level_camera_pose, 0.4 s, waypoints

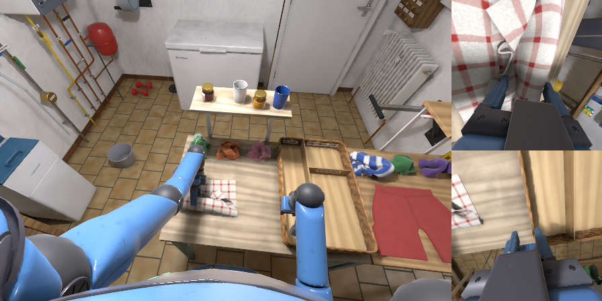R 238 746 251, 1 99 14, 99 0 -11, 34. L -141 878 360, -6 81 -58, -8 -59 -81, 74. Base. Head 6 54. Camera 918, 0 81 59, 100 0 0
R560687313501599514599500489034 L465720340494581442492441419074 B500500500 E500500

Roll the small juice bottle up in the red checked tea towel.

L465720340495586448492448415074
